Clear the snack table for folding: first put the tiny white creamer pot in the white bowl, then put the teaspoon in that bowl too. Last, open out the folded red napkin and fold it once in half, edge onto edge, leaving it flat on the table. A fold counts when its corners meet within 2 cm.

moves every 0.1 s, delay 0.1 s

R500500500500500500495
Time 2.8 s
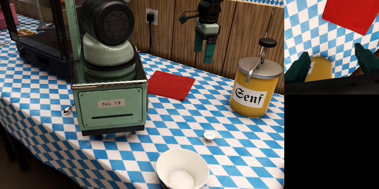C533 R558594463500600500486500599094e519467441

R499503490500502500500
R499508474500506500488
R499512460500510500500
R498514452500512500493
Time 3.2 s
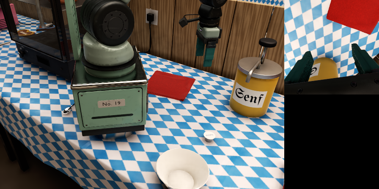C533 R558597456500600500492500600082e520467439

R498515448500512500500
R499516448500512500493
R498516447500512500500
R498515448499512500493
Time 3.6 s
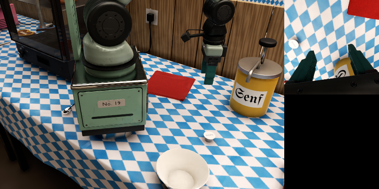C533 R557603434500600501510499599068e526469430

R499515447499513500500
R498516447500513500495
R498521452500512500500
R498530457500511500500
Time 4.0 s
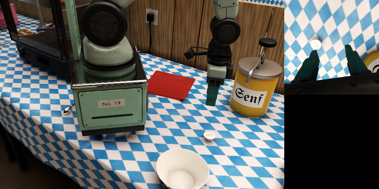C533 R556609414500600500527500596056e533472415

R499535470500507500500
R500534485
R500524495
R500510499
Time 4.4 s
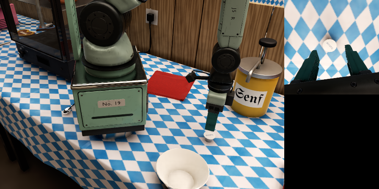C533 R556625400500600501537500593056e544484402

hold
hold
R500502500
R500510500
R501519500
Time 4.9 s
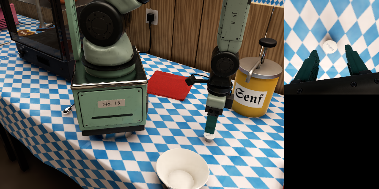C533 R556626400500600500537500593056e546486402

R501522500
R501519500500500500496
R500516500
R501514500
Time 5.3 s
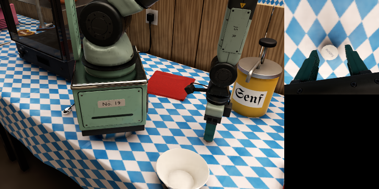C533 R556635400499600500537500593056e552494400

R500508500
hold
R500500500
R500500500499500500496
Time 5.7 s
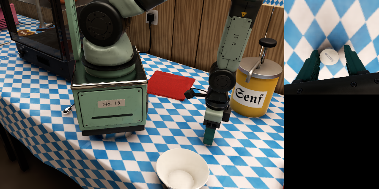C533 R556638400500600500537500593052e554498399

hold
R500500500500500500496
hold
R500500500500500500496
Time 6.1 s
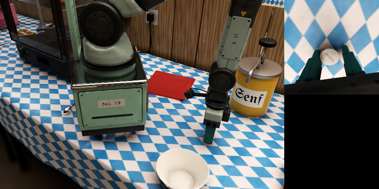C533 R556638400500600500537500593044e554498400

hold
R500500500500500500496
hold
R500500500500500500496
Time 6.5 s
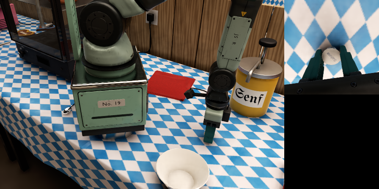C533 R556638400500600500537500593036e554498400

hold
R500500500500500500496
hold
R500500500500500500496
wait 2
R500485500
R500470500
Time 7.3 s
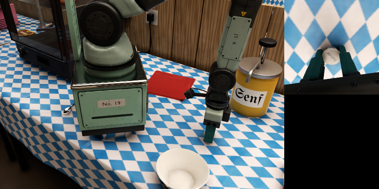C533 R556638400500600500537500593034e554498400

R499459499
R498456497500501500500
R493460489500504500500
R486470479500508500500
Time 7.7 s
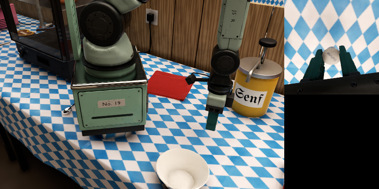C533 R556622400500600500537500593034e543483403

R480482469500512500500
R476492463500516500500
R475498462500516501500
R474499459500516500500
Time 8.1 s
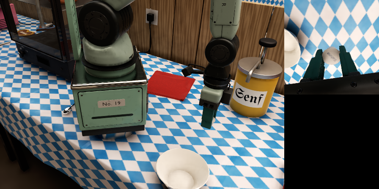C533 R548613388500600500553500585034e532475394

R474500460500516500500
R473500459500517500500
R474500459500516500500
R475501461500515501500
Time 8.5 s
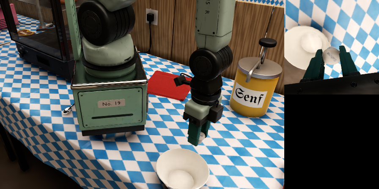C533 R537613370500600500572500569034e524474380

R481507471500512501500
R488513481499508500500
R495510492
hold
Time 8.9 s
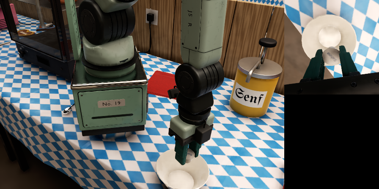C533 R528616357500600500583500555034e518477369

R500500500
R500500500
R500502500
R501513500
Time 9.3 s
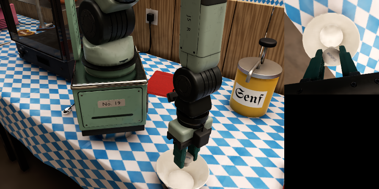C533 R528617356500600500584500555034e518478368

R501524500
R501530500
R501531500
R501525500
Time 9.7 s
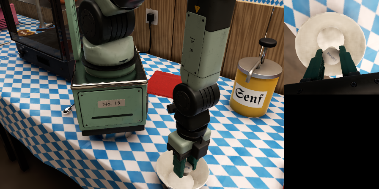C533 R528627356500600500584500555034e523486362

R501519500
R500515501
R500512501500500500510
R500507500500500500506
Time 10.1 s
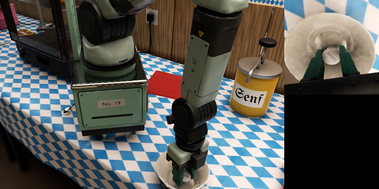C533 R528636356500600500584500555034e527495357

R500503500
hold
hold
hold
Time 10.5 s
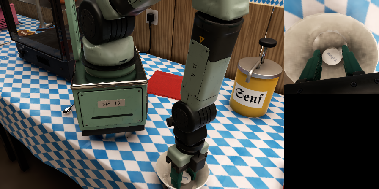C533 R529637356500600500584500555041e528497356

hold
hold
R500484500
R500468500
R500457499
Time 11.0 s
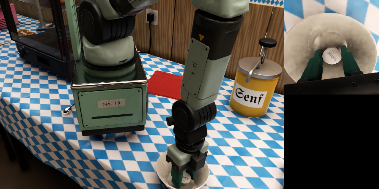C533 R528634356500600500584500555040e527494358

R496454499501501500500
R482462495503505499500
R467474491506509498500
R456486487509512497500
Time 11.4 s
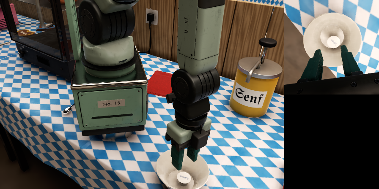C533 R525616355501600501585499552040e515477366

R450495486510513497500
R448498487509513497500
R448499490509514497500
R445499494510515497500
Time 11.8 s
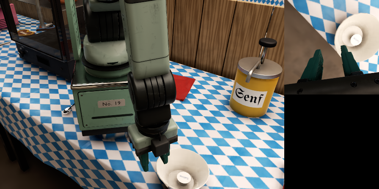C533 R505612350507599514593489535040e489475357

R447500500509513497500
R445500506510513499500
R445500511510512500500
R447501515510511500500
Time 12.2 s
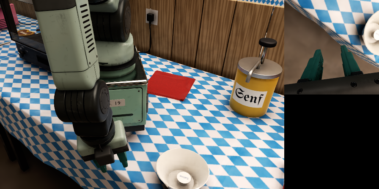C533 R481612349515595526597481512040e467477355

R448502519510511500500
R449502523510511501500
R450502526510511501500
R455502530510510500500
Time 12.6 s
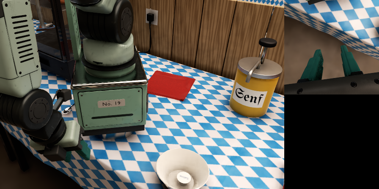C533 R458612357521591537598481493040e452480355

R456503535510511500500
R462504540510510501500
R468504543509508502500e475510506
R473504548508507502500e476510507
